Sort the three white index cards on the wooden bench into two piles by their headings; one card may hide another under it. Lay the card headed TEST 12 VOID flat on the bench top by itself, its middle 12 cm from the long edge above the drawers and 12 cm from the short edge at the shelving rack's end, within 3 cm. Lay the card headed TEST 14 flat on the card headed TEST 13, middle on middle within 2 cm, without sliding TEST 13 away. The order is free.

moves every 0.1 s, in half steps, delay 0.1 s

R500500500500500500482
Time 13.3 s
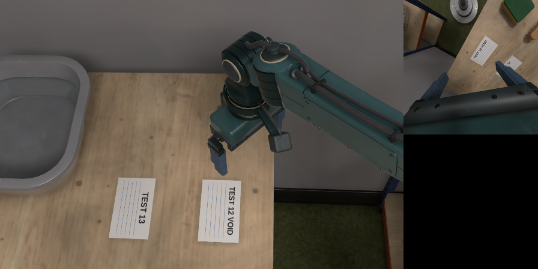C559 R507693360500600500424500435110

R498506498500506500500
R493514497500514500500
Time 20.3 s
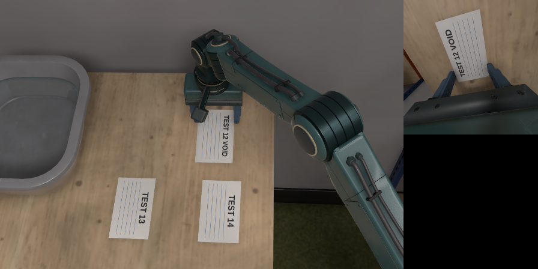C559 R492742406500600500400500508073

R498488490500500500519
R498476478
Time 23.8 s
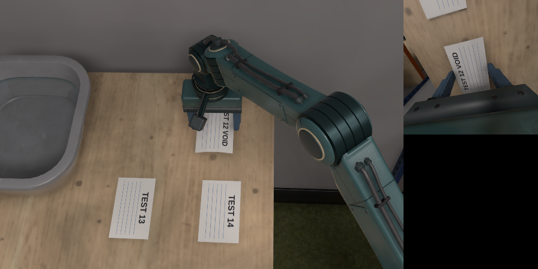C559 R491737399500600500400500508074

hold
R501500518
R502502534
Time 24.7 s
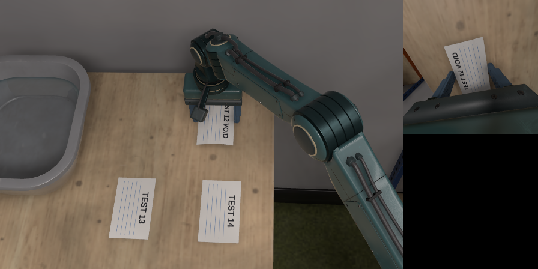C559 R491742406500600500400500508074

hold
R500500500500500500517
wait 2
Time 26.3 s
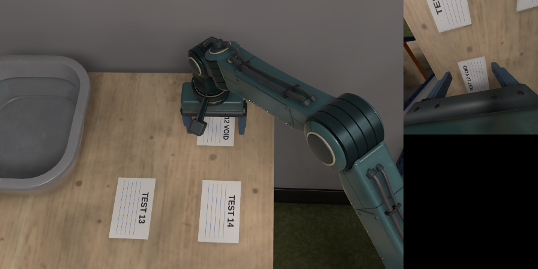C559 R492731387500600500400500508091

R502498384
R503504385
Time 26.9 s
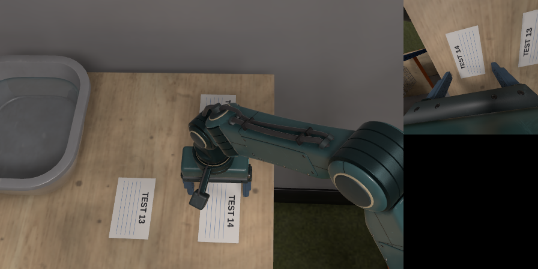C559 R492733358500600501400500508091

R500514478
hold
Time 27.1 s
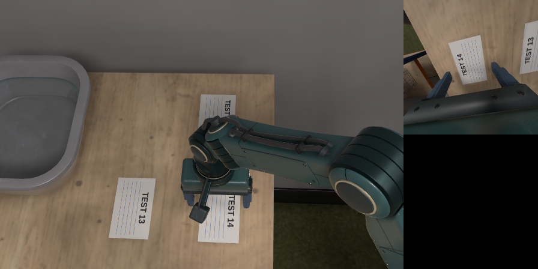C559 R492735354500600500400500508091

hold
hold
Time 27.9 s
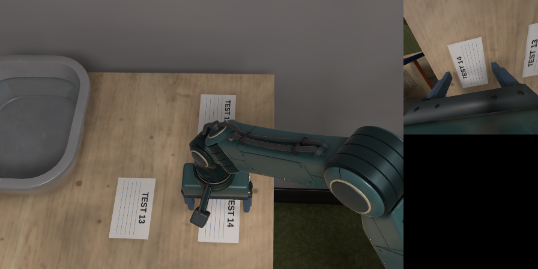C559 R492739354500600500400500508091

R498524502
R500516500
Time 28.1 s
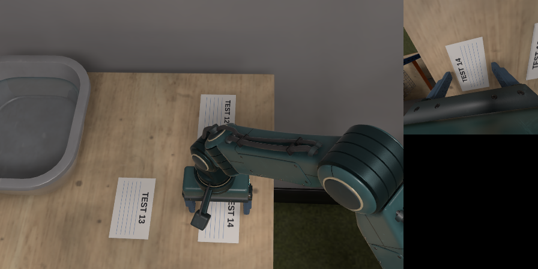C559 R492741354500600500400500508091

R500510500
hold
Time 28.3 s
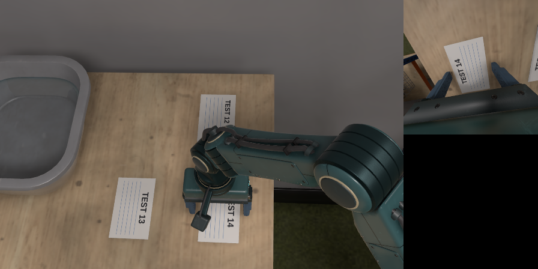C559 R492742354500600500400500508091

hold
hold
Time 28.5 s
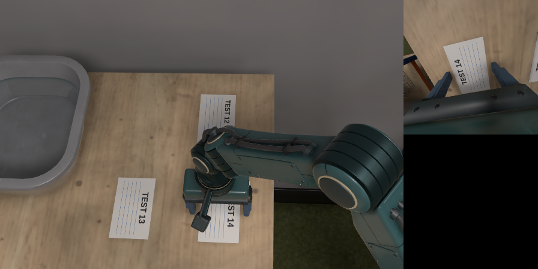C559 R492743354500600500400500508091

R500498500500500500481
hold
R500500500
hold
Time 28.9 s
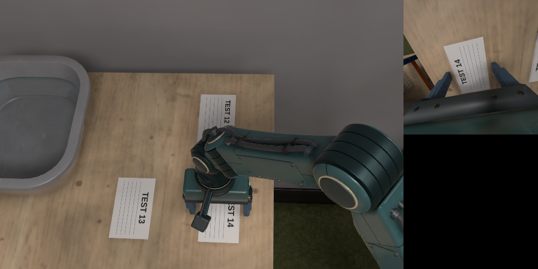C559 R492742354500600500400500508081

hold
hold
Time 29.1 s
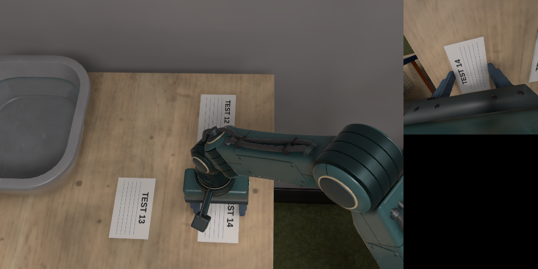C559 R492742354500600500400500508075

R500494500500500500497
R498484500
R488470500
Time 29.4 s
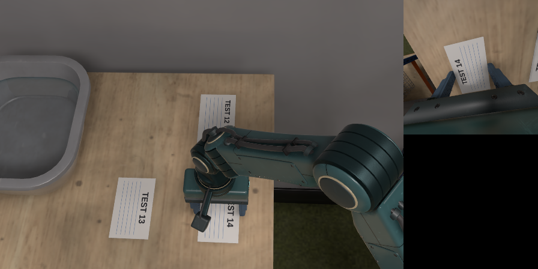C559 R492742354500600500400500508075

R472458501
R464460503
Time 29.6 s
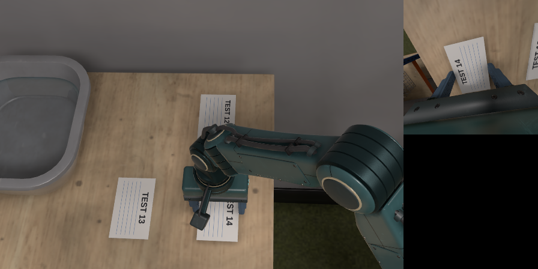C559 R491738354500600500400500508075

R466474502
R478488500
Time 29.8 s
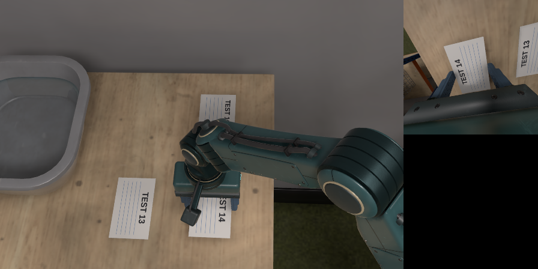C559 R488735354500600500400500508075

R490496500
hold
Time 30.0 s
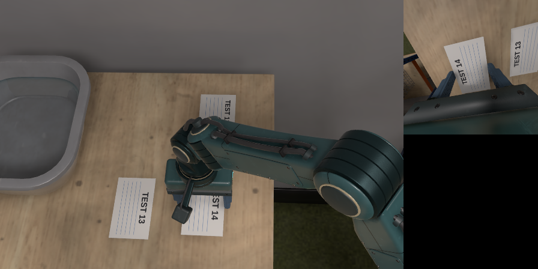C559 R485733354500600500400500508075

hold
hold
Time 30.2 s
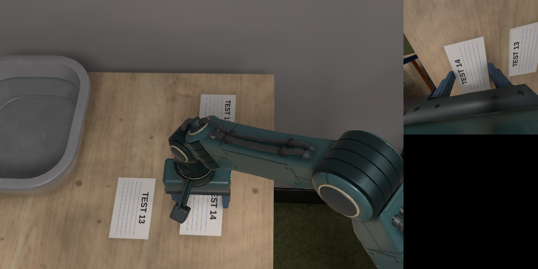C559 R485733354500600500400500508075

R482500501
R460498504
R428496506
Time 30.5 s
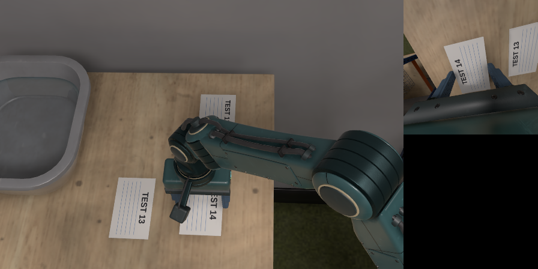C559 R484733355500600500400500508075

R405496506
R389502507
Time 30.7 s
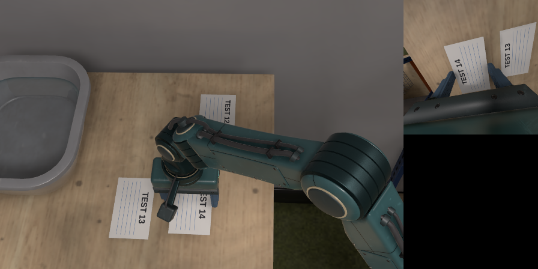C559 R477733355500600500400500508075

R391510506
R405522506
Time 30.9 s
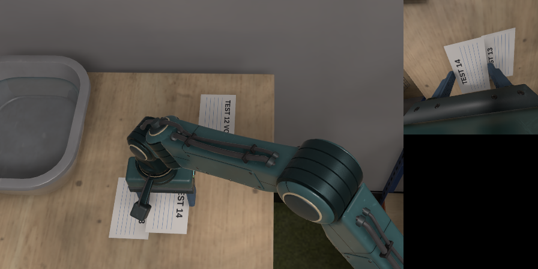C559 R466733356500600500400500508075

R425530504
R454534503
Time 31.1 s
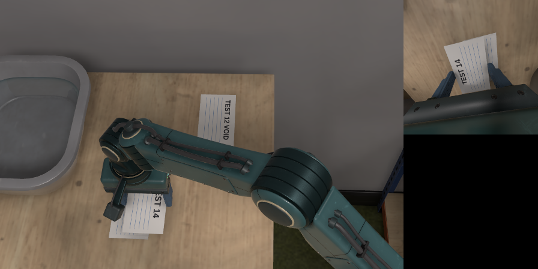C559 R456735357500600500400500508075

R478532502
R494524501
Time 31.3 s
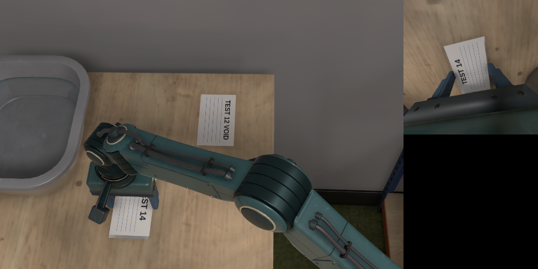C559 R451738357500600500400500508075

R498514500
R500506500
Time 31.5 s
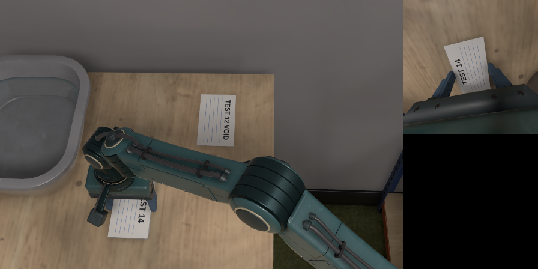C559 R450741357500600500400500508075

hold
hold
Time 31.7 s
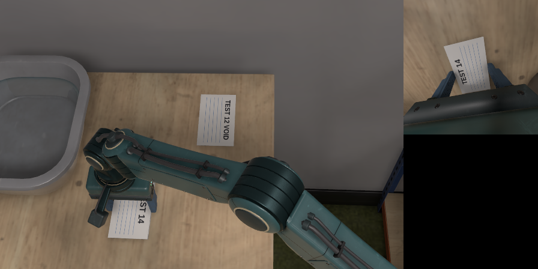C559 R450742357500600500400500508075

R500500500
hold
R500500500500500500517
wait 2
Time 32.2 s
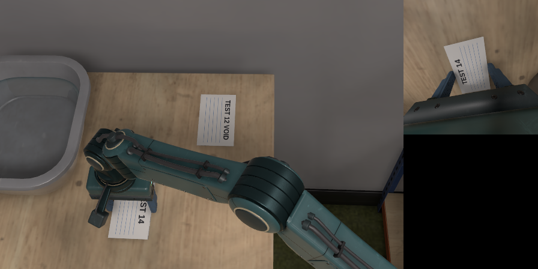C559 R450742357500600500400500508075

hold
hold
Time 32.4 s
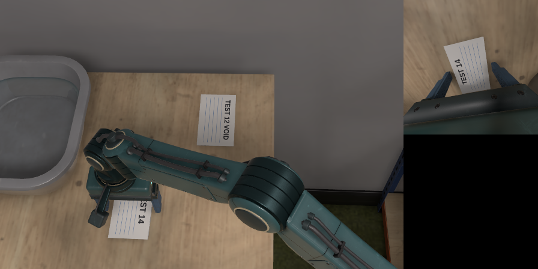C559 R450742357500600500400500508092

hold
R502492500
R502478500
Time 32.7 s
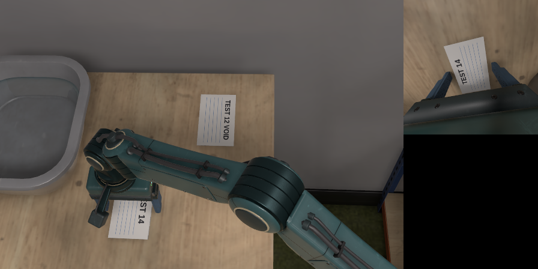C559 R450741357500600500400500508092

R509454494
R522428486
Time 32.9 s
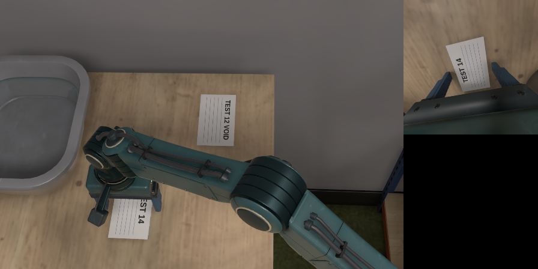C559 R450737357500600500400500508092

R536414477
R549412470
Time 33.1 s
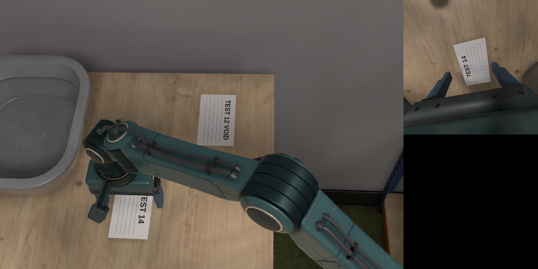C559 R453731355500600500400500508092

R555420467
R557430467
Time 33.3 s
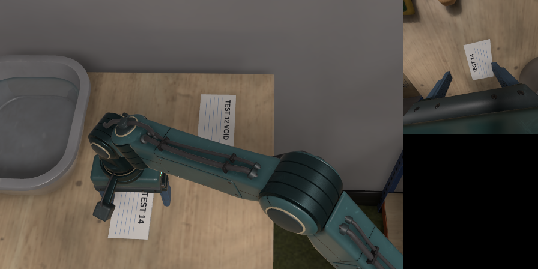C559 R458722352499600500400499508092

R547446471
R533464480
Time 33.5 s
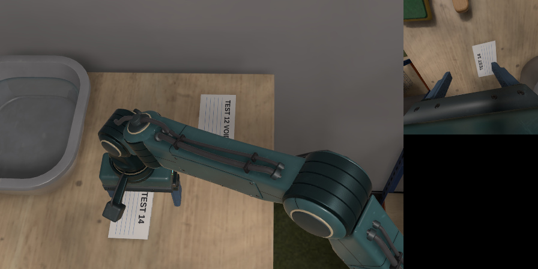C559 R463716349499600500400499508092

R516482489
R507492497
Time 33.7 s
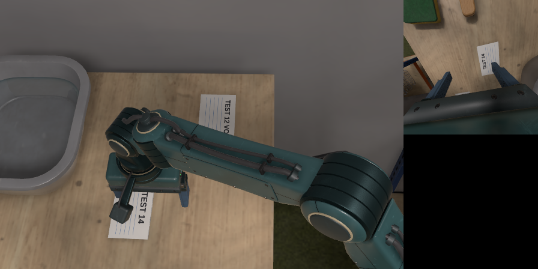C559 R466712347499600500400499508092

hold
R500500500
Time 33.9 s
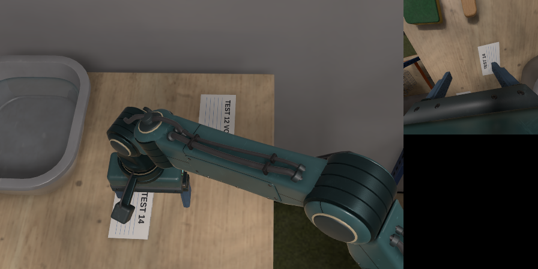C559 R467712347500600500400500508092

hold
hold
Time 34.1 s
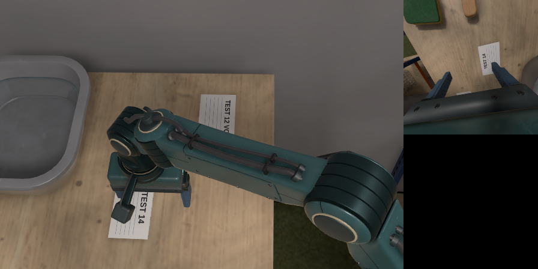C559 R467712347500600500400500508092

hold
hold
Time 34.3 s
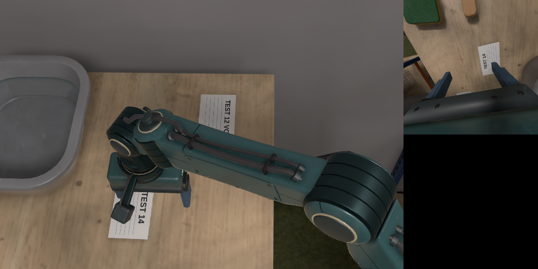C559 R467712346500600500400500508092

hold
hold
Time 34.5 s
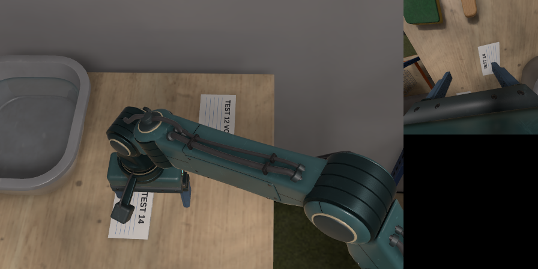C559 R467712346500600500400500508092

hold
hold
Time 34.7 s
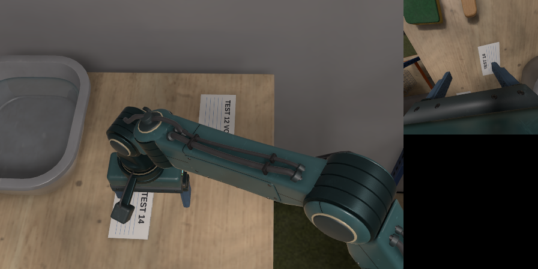C559 R467712346500600500400500508092

done
